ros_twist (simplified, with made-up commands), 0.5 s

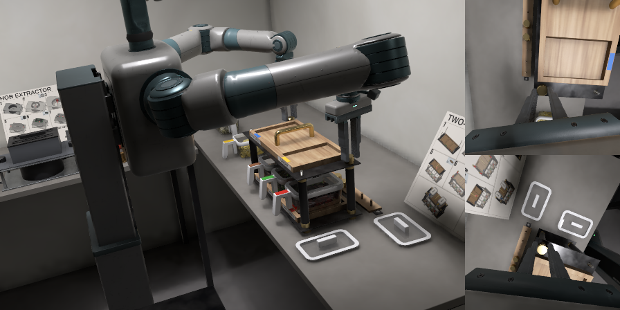R 563 -107 208, 0 0 -100, -98 -22 0, 28. L 562 303 208, -1 0 -100, -98 -21 1, 28. Base. Camera -117 -1295 820, 25 89 -39, 94 -32 -12

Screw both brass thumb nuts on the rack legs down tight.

right_twist: {linear: {x: -0.010, y: 0.003, z: 0.001}, angular: {x: 0.00, y: 0.00, z: -1.47}}
right_gripper: {position: 0.000}
left_twist: {linear: {x: 0.009, y: -0.003, z: 0.001}, angular: {x: 0.00, y: -0.01, z: -1.45}}
left_gripper: {position: 0.000}
cmd_vel: {linear: {x: 0.000, y: 0.000}, angular: {z: 0.000}}
